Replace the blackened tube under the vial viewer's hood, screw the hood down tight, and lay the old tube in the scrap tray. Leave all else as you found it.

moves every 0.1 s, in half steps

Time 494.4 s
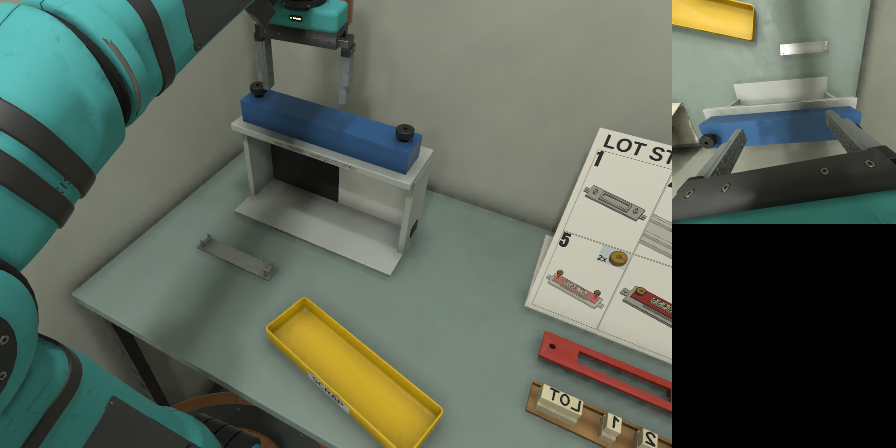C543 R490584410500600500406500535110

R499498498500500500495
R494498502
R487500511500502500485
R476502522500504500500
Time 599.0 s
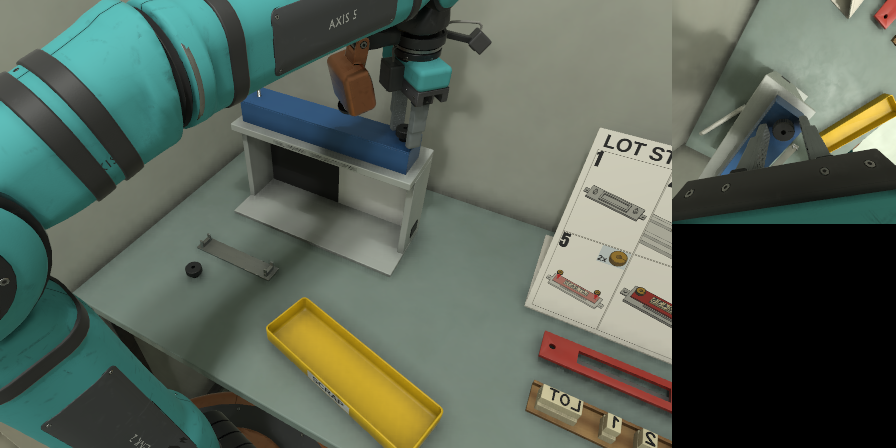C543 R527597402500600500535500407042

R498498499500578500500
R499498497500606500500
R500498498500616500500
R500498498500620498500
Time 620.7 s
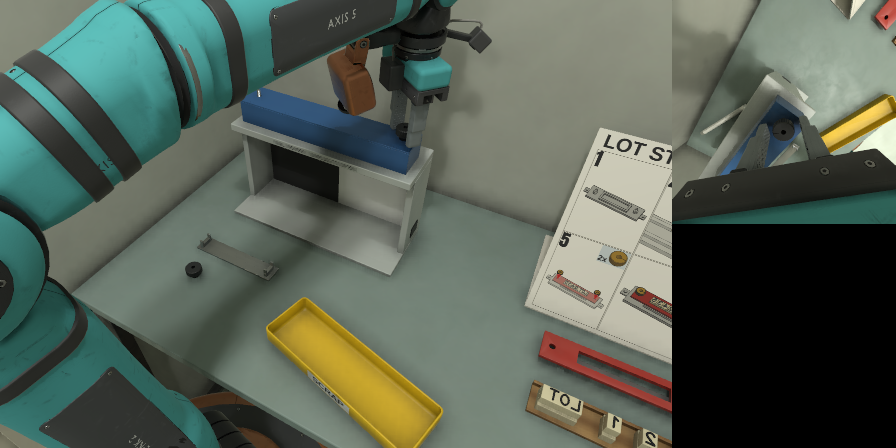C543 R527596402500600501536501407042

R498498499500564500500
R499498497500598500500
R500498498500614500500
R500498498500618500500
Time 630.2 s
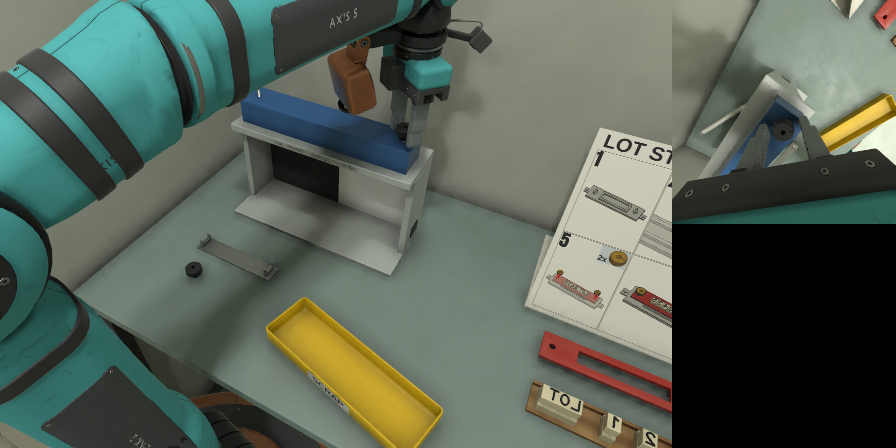C543 R527596402500600500536500407042

R498498499498538499500
R498498499500576500500
R498498499500604500500
R498498498500616500500
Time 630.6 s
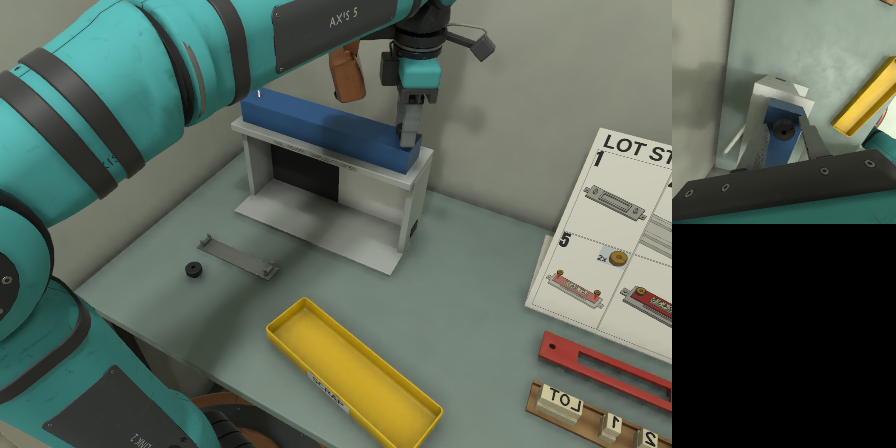C543 R527596402500600500495500400042

R498498498500618500500
R500498498500620500500
R499498498500620500500
R499498498499620498500
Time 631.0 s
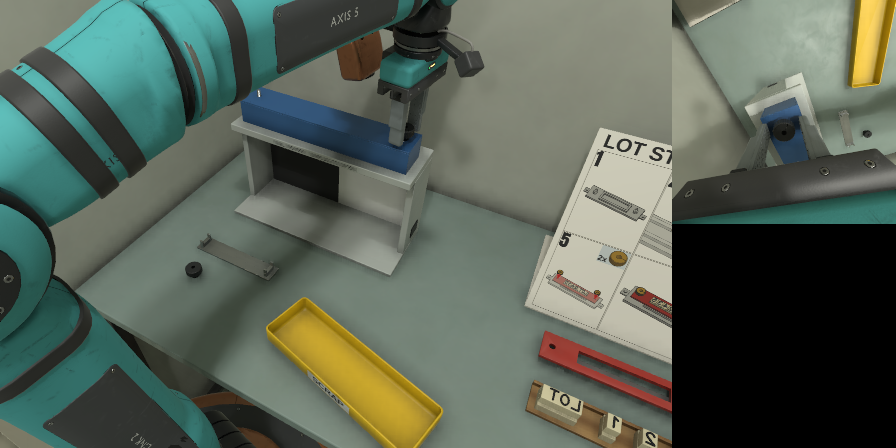C543 R527596402499600499433499426042

R497498500500620497500
R499496499501620499500
R498496499501618498500
R499498497500618500500
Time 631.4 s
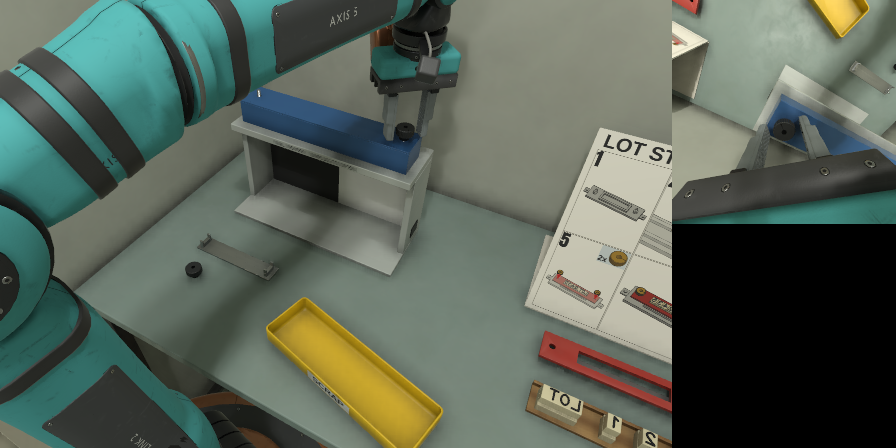C543 R527596402500600500401500485042

R499498498500620500500
R498498498500620500500
R498498498500620498500
R498498499499620498500
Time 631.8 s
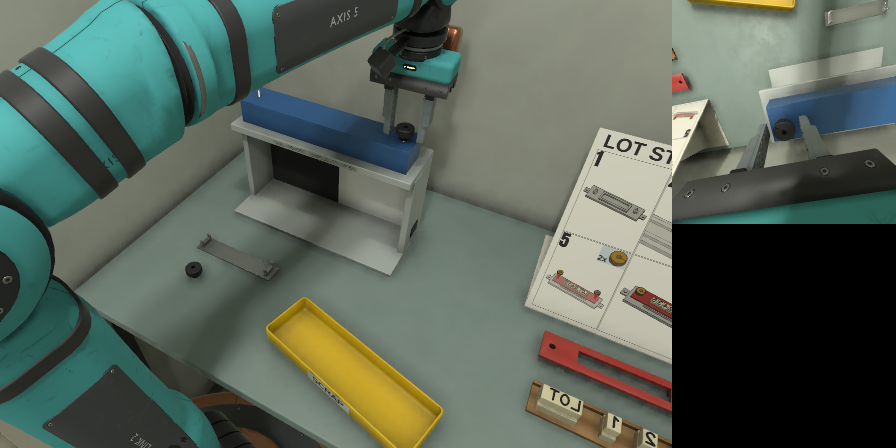C543 R527596402500600500414500552042

R497498499499620498500
R499498498500616500500
R499498499500588500500
R498498499500552500500
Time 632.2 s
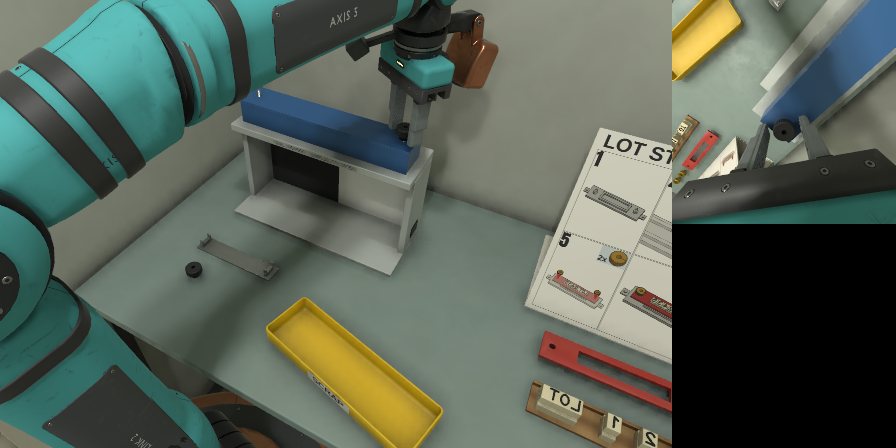C543 R527596402499600500459500591042

hold
hold
hold
hold
R499498497500498500492
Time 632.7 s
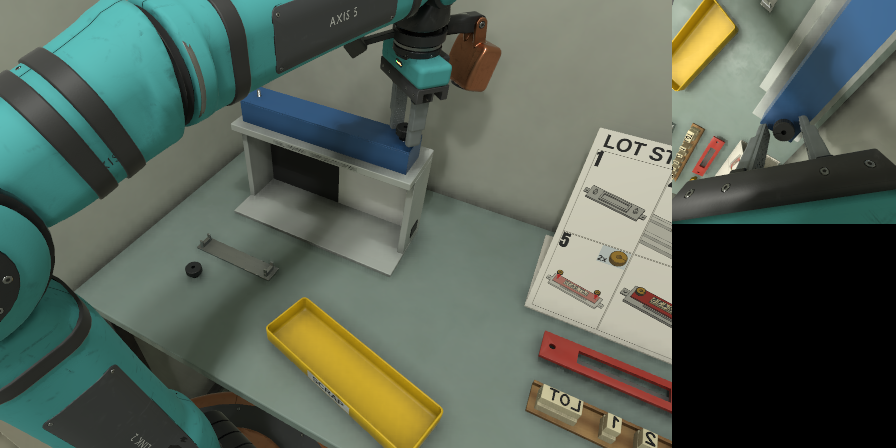C543 R527596402499600500464500593042

hold
R499498497500500500492
hold
R500498500501500498492
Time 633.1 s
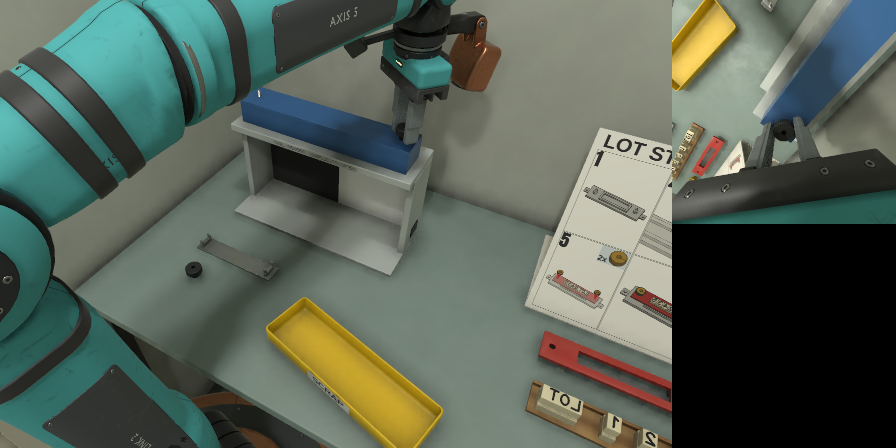C543 R527596402499600499464500593028

hold
hold
R499498497500500500500
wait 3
R499498497500486500500
R499498497500450500500
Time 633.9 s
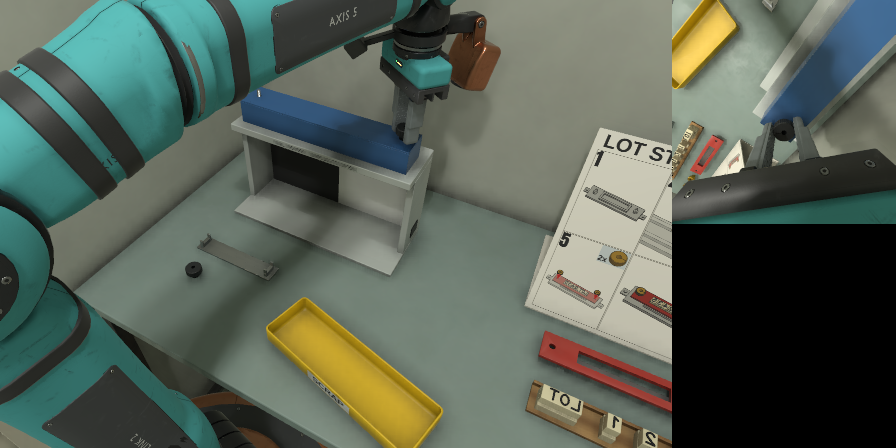C543 R527596402500600500460500592027

R499498497500414500500
R499498497500390500500
R498498499500382500500
R499498499500380500500
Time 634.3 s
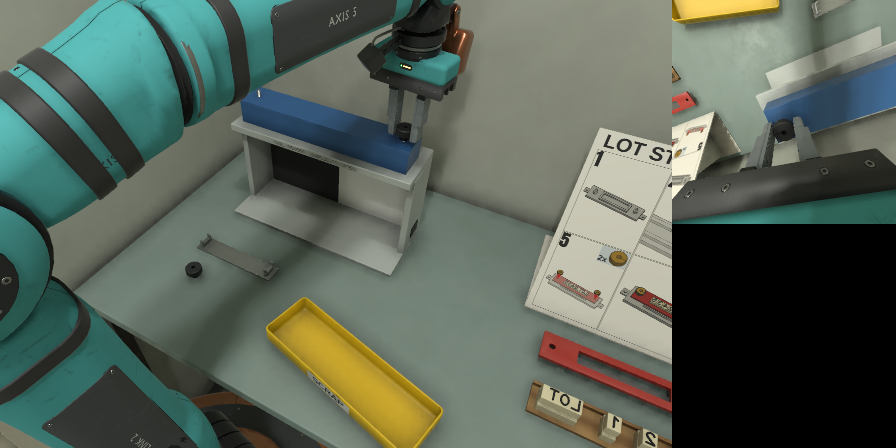C543 R527596402500600499415500552027

R499498498501380502500
R499498498501380502500
R499498498501378502500
R500498498500378500500
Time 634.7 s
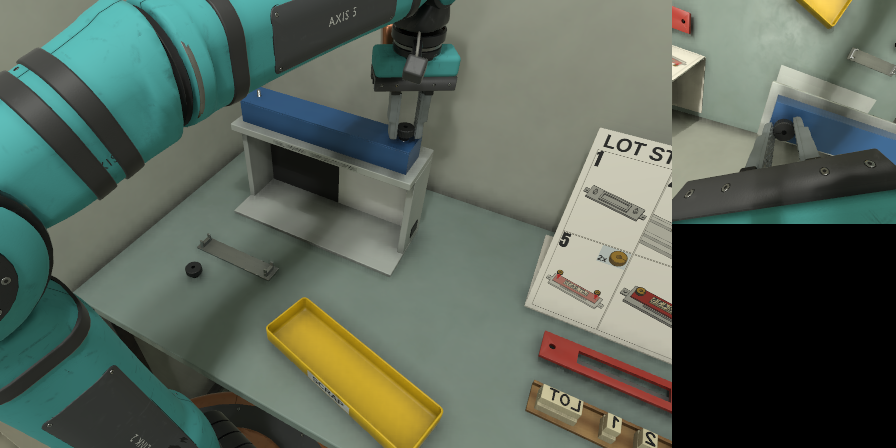C543 R527596402500600500401500485027

R500498498500378500500
R499498498500380502500
R498498499499380502500
R498498499499378502500
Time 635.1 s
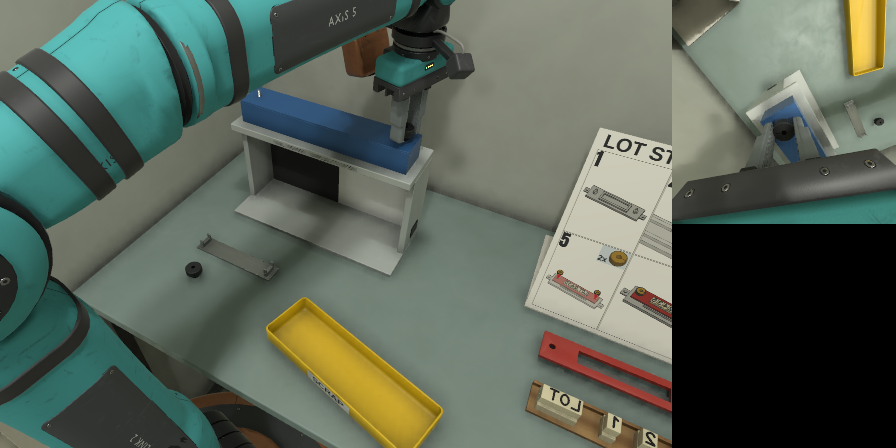C543 R527596402500600500433500425027

R499498499499378501500
R499498498500378500500
R499498498500380500500
R499498498500380500500
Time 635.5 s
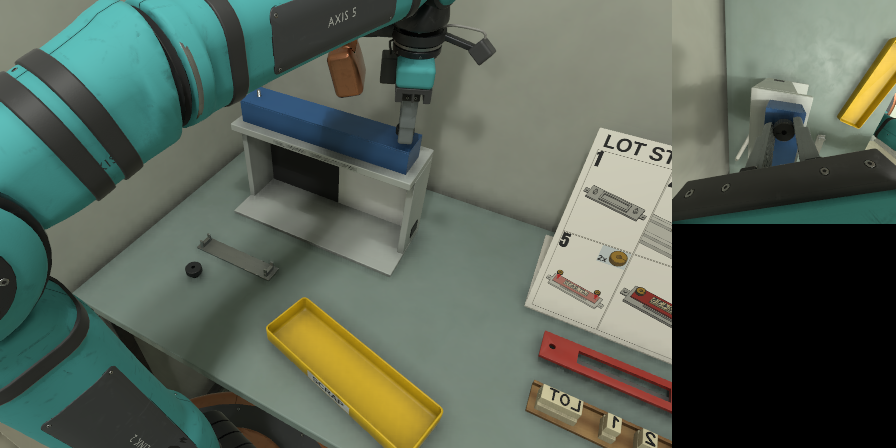C543 R527596402500600500497500400027

R498498498498394500500
R498498498498428500500
hold
hold
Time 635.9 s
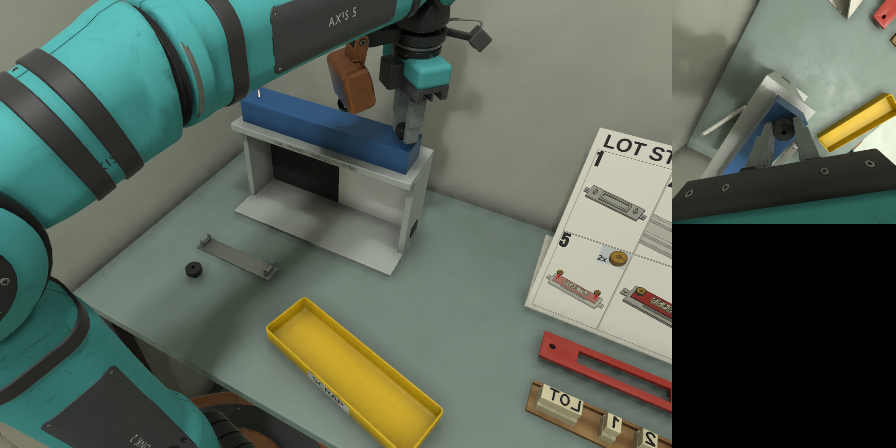C543 R527596402500600500536500407027

hold
hold
R499496497500500500500
R499494497
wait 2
R499498497500500500515
hold
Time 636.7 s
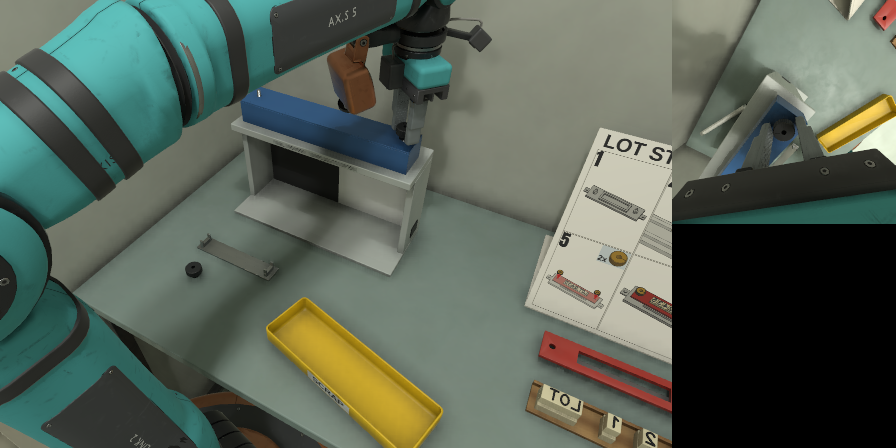C543 R527596402500600500536500407042

hold
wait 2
R498498499500512500500
R498498499500546500500
R498498499500582500500
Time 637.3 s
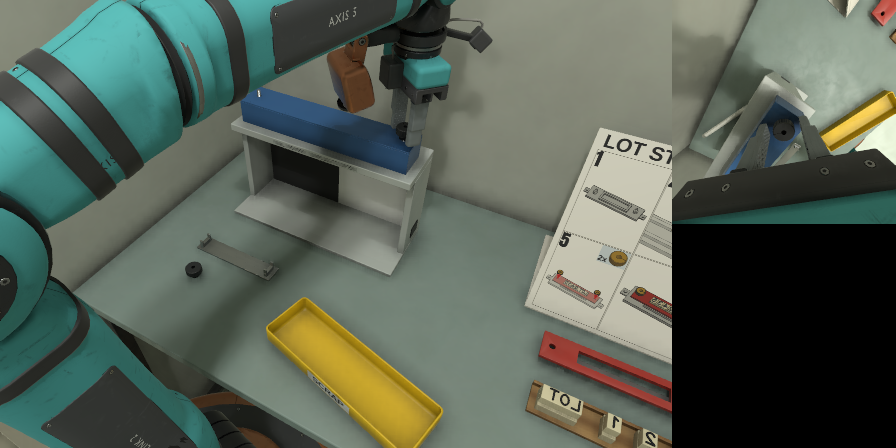C543 R527596402500600500529500404042

R499498498500606500500
R498498498500616500500
R498498498500618500500
R498498498500620498500
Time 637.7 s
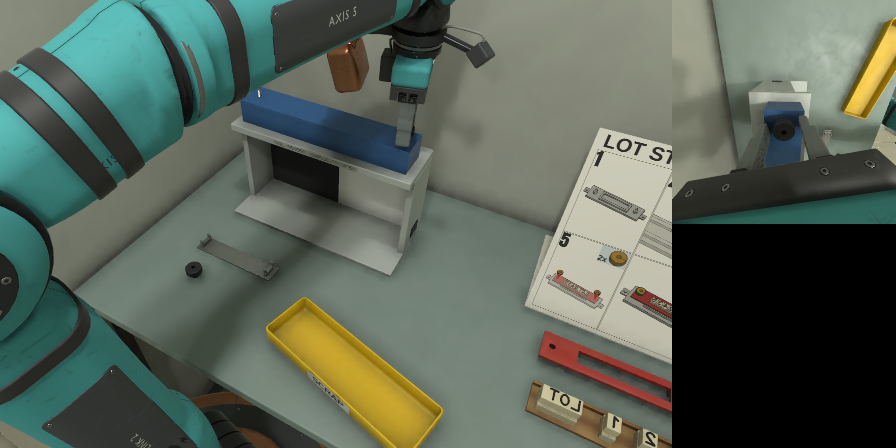C543 R527596402500600500467500406042

R499498498499620498500
R499498498500620500500
R499498498502620499500
R498498499501620498500
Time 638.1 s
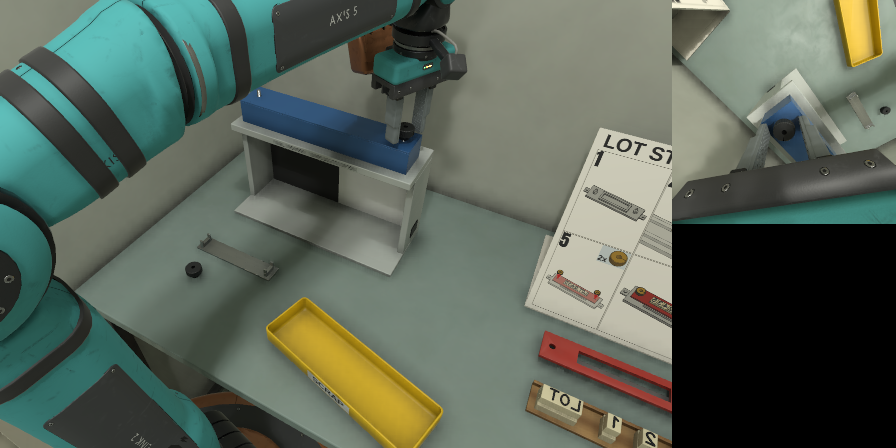C543 R527596402500600499414500448042

R497498498501620498500
R499498497500620500500
R498498498500620500500
R498498498500620500500
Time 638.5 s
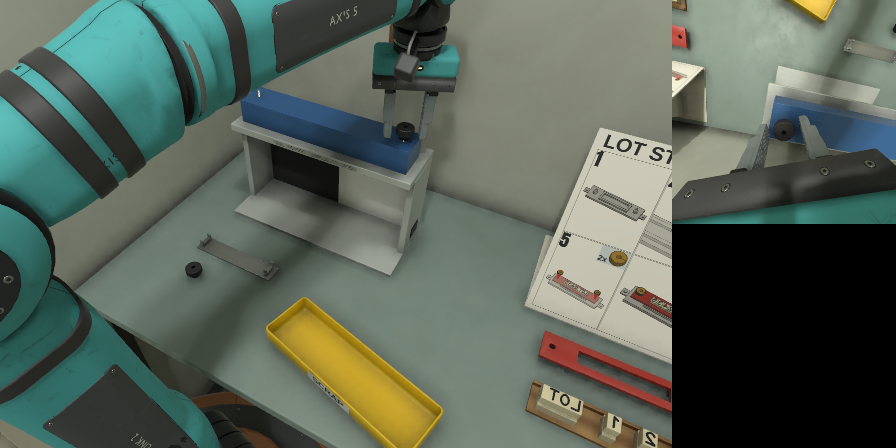C543 R527596402500600499401500515042

R498498498500618498500
R497498499499618498500
R499498498500620500500
R499498498500614500500
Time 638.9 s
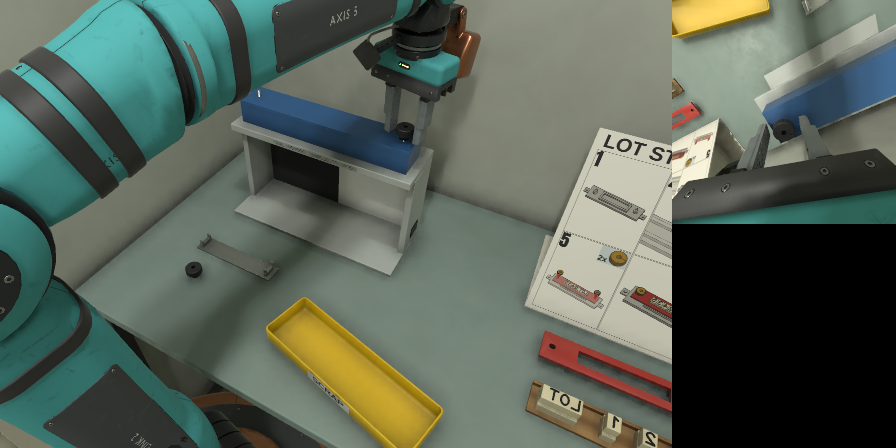C543 R527596402499600499433500574042

R499498499500582500500
hold
hold
hold
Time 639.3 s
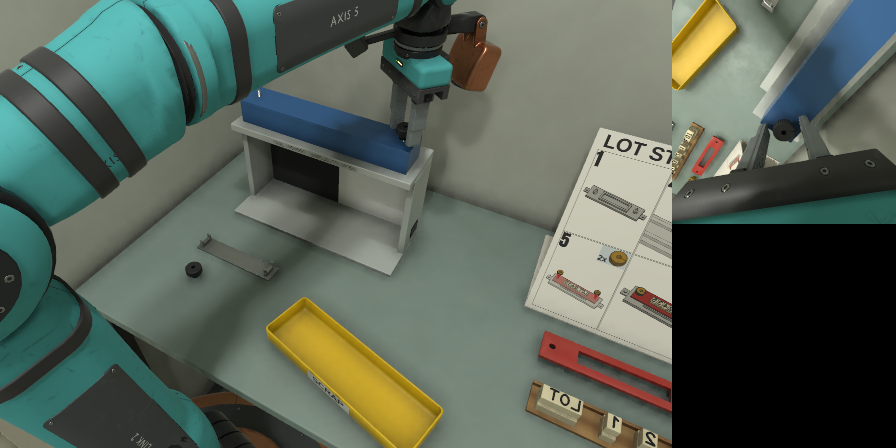C543 R527596402499600499463500593042

hold
hold
R499498497500500500492
hold
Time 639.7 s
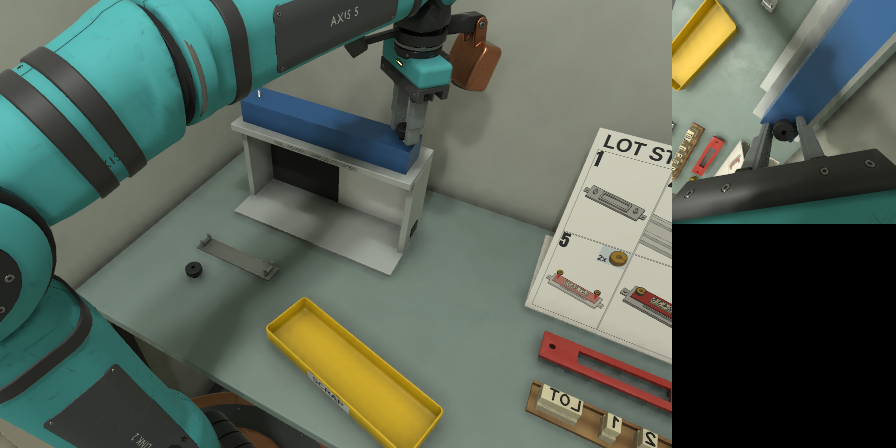C543 R527596402499600499463500593034

R499498497500500500492
hold
R498498499500500500492
hold
hold
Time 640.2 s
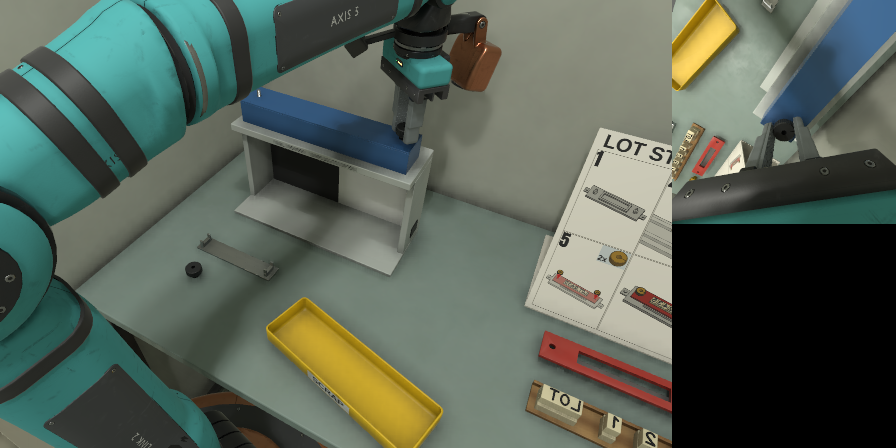C543 R527596402499600499464500593027

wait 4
R498498499500480500500
R499498497500442500500
R499498497500408500500
R499498497500388500500
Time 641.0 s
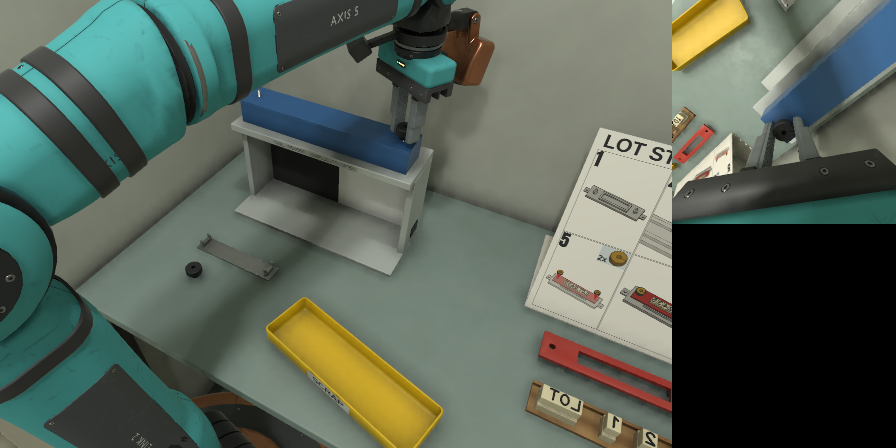C543 R527596402499600499441501581027

R500498497500382500500
R499498499501380501500
R499498498501378502500
R499498498501378502500
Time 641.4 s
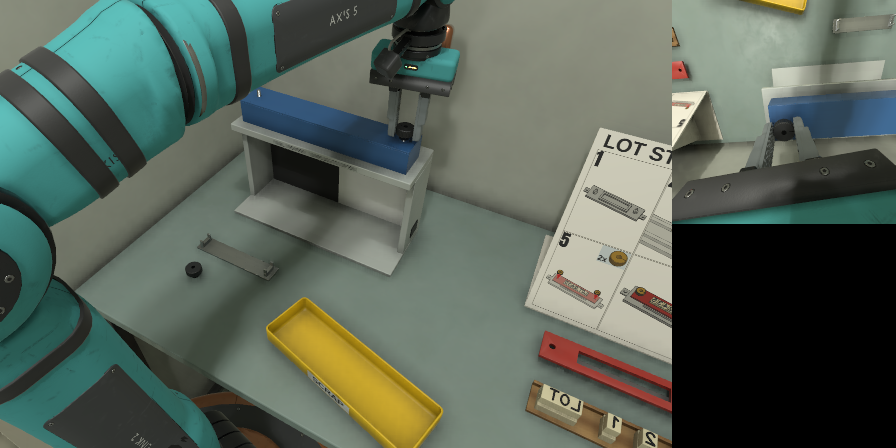C543 R527596402500600499403500525027

R499498498500378500500
R498498498500380500500
R498498498500380502500
R499498498499380502500
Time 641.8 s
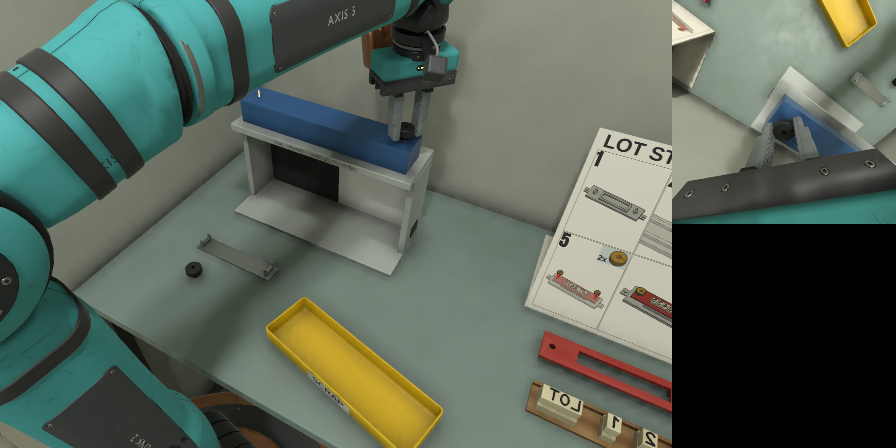C543 R527596402501600499410500457027

R499498497501378503500
R498498499500378503500
R499498499500378500500
R499498498500380500500
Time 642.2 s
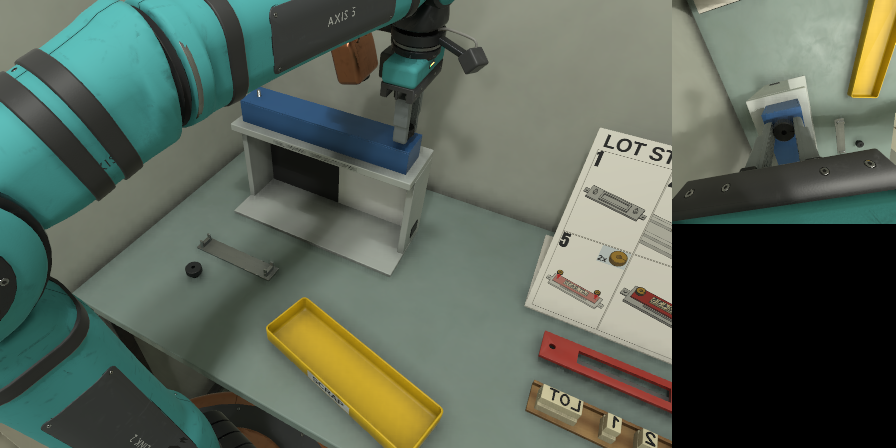C543 R527596402501600500458500409027

R499498498500380500500
R499498498500380500500
R498498498500400500500
R498498498500436500500
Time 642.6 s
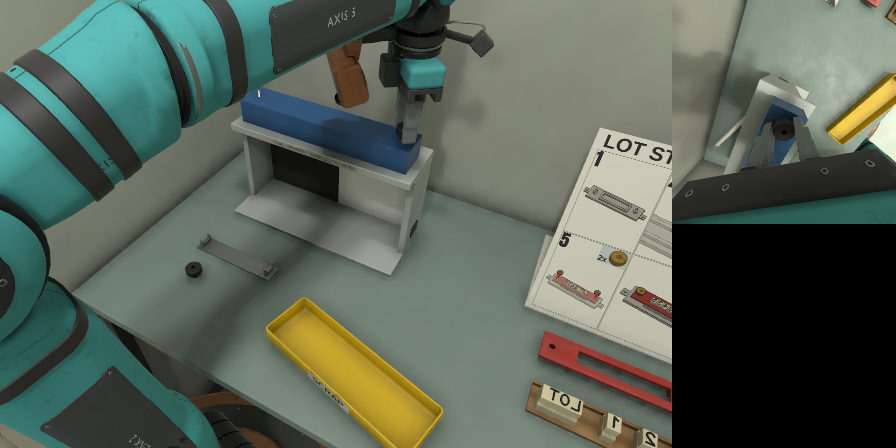C543 R527596402501600501524501403027

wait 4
R499496497
R499494497
hold
hold
hold
R498496499
hold
hold
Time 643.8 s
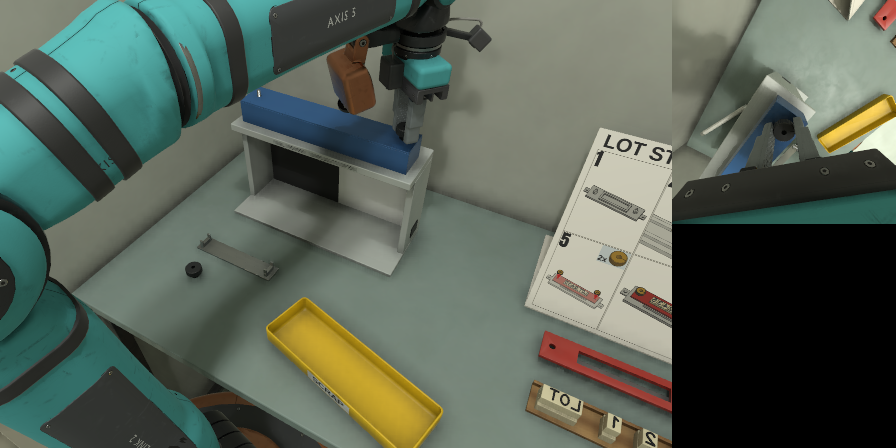C543 R527596402501600501536500407027

R498496499500500500515
hold
hold
hold
hold
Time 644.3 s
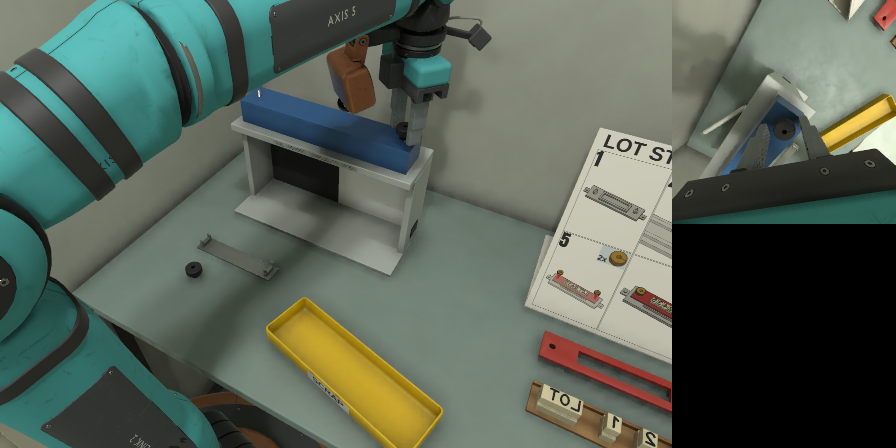C543 R527595403500600501536500407042

R499498497500500500493
hold
R499498497500500500493
hold
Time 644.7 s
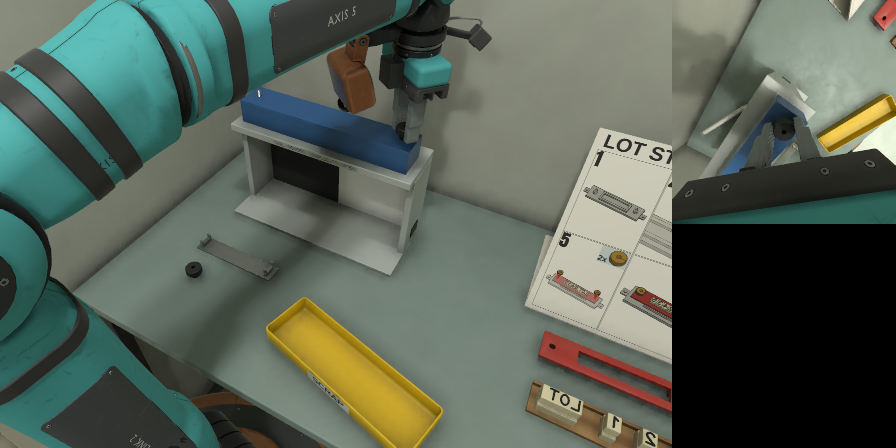C543 R527595402500600500536500407028

R498498499500500500493
hold
R498498499500500500493
R498498499500500500504
hold
R499498497
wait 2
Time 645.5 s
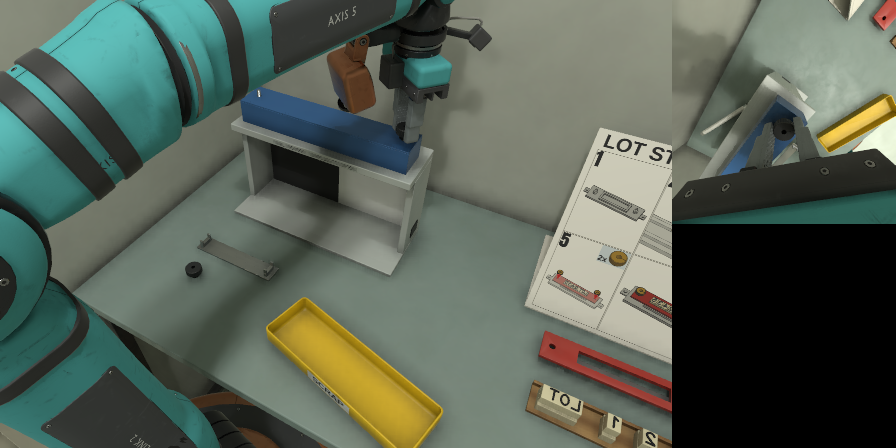C543 R527595402500600500536500407027

R498498499500500500515
hold
hold
R499498497
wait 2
R499498497500518500500
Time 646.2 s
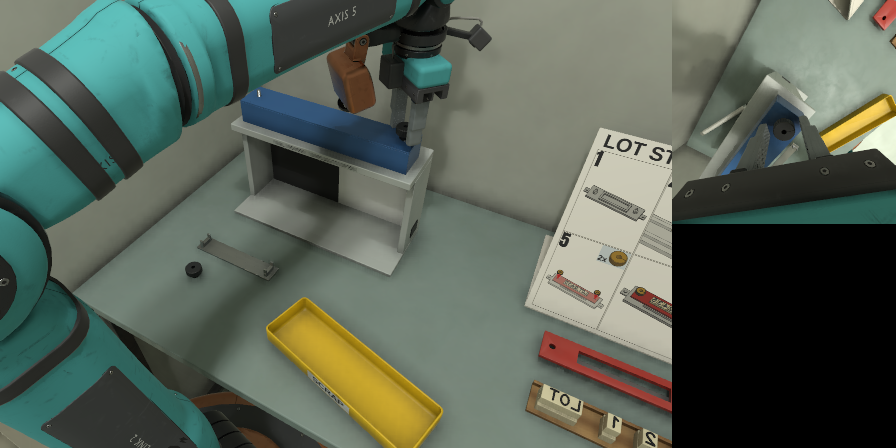C543 R527595402500600500536500407042

R498498499500554500500
R498498499500588500500
R498498499502608501500
R500498498502616500500
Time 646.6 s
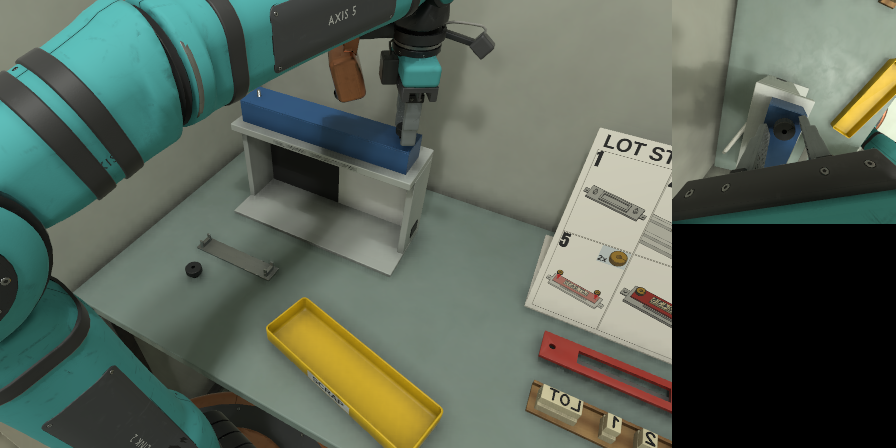C543 R527596403500600500497500400042

R500498498502620500500
R500498498500620502500
R497498497501620502500
R498498497501620502500
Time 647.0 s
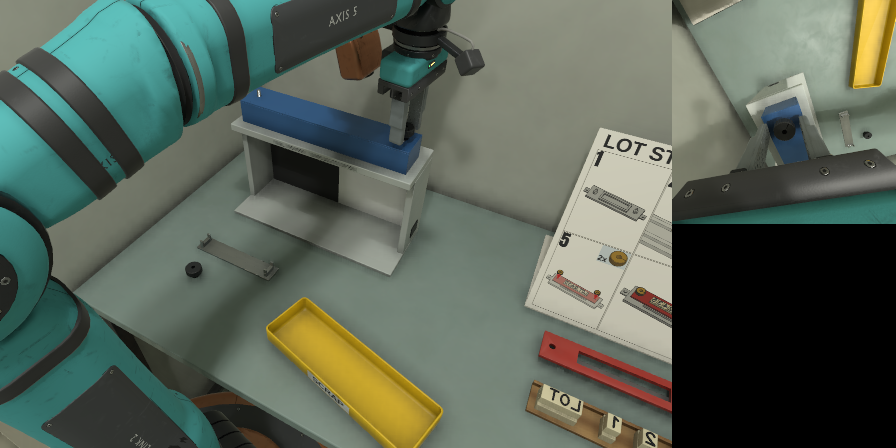C543 R527596402500600500434500425042

R497498497502620499500
R498498499501620498500
R498498499500620500500
R498498499502620501500
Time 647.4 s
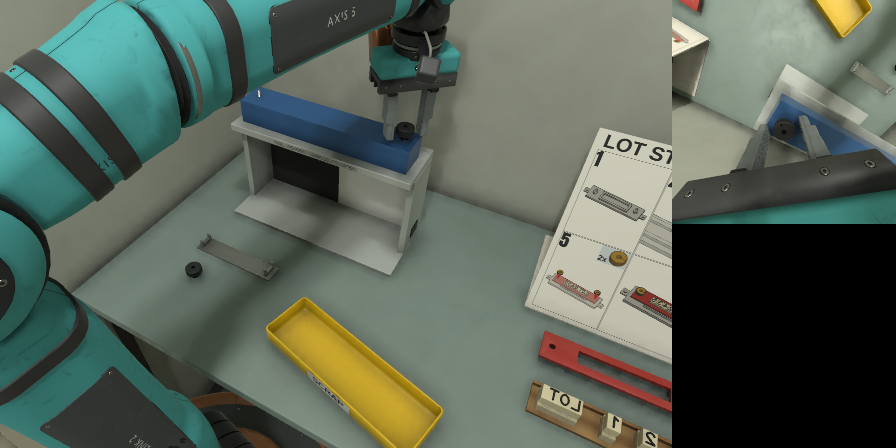C543 R527596402500600501401500484042

R500498498502620500500
R500496498502620500500
R500496498500618500500
R497498499500618500500
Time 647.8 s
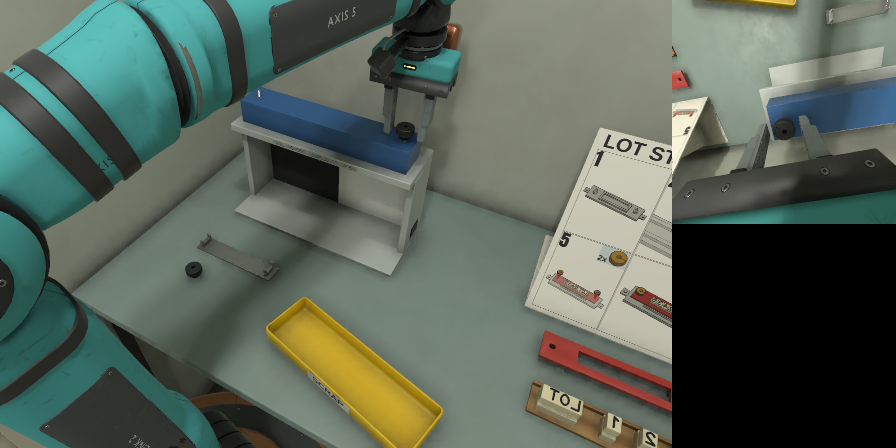C543 R527595402500600501414500551042

R497498499500620500500
R499498498501608502500
R498498499502574501500
R499498497500538500500
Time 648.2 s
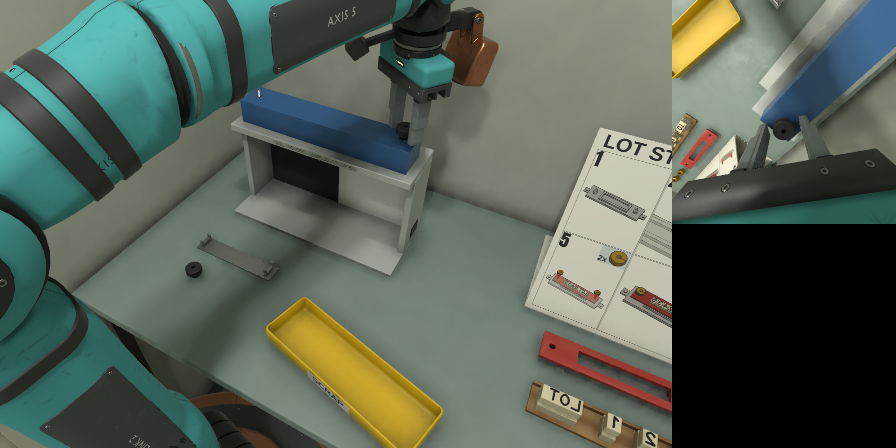C543 R527595402500600501459499591042

hold
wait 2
R498498499
hold
hold
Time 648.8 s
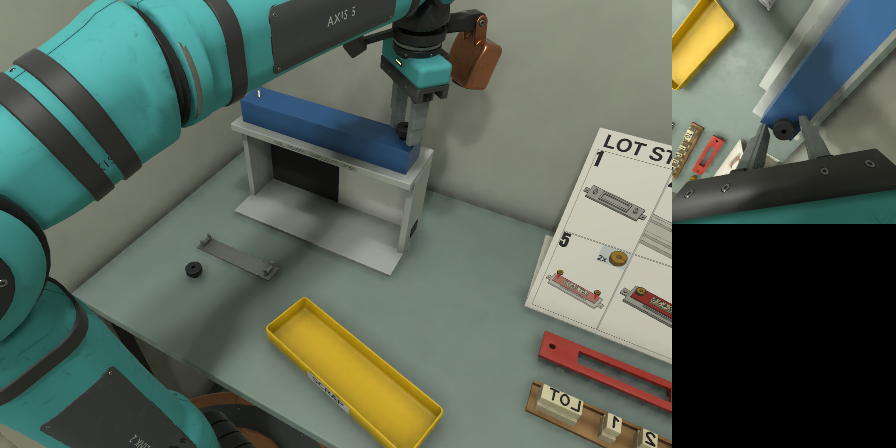C543 R527595402501600501464500593042

R499498497500500500493
hold
R499498497500500500493
hold
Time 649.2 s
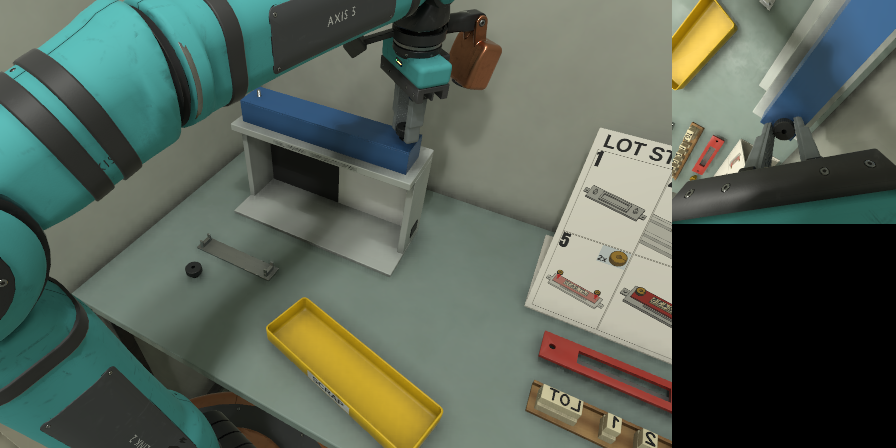C543 R527595402501600501464500593028

R498498499500500500493
hold
R498498499502500501493
R498498499502500501504
hold
hold
hold
R499498497500500500500
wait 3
R498498499501488498500
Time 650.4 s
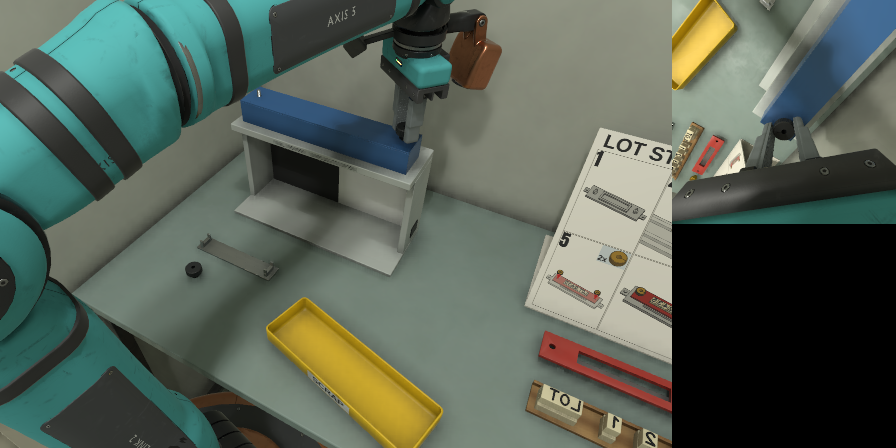C543 R527595402501600501464500593027

R498498499501470498500
R498498499500456500500
R498498499500448500500
R498498499500446500500
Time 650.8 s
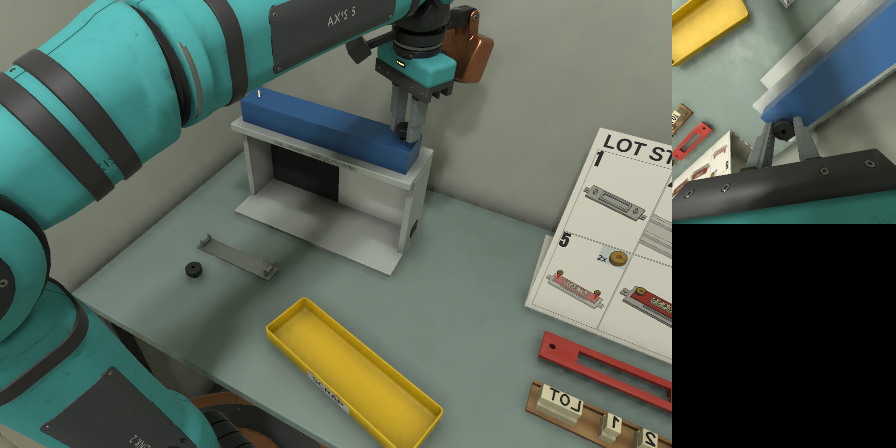C543 R527595402501600501443500582027

R498498499500446500500
R500498497500446500500
R499498499500448500500
R499498499500448500500
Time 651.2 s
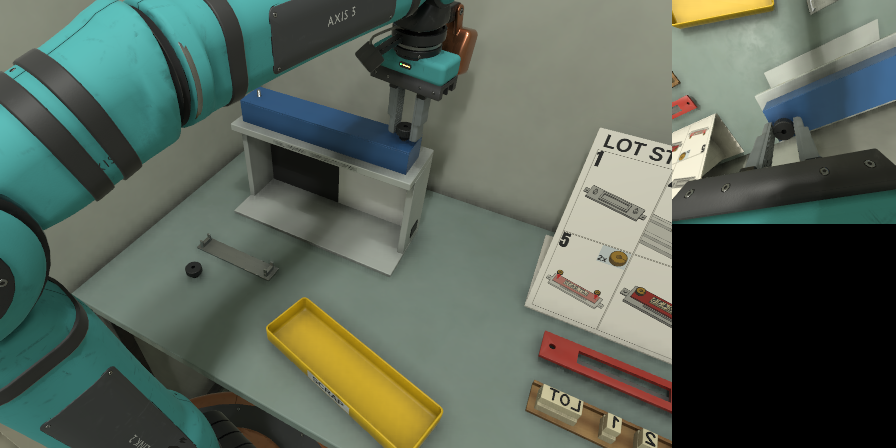C543 R527595402500600501420500560027

R499498498500446500500
R499498498500446500500
R499498498499446498500
R499498498499446498500
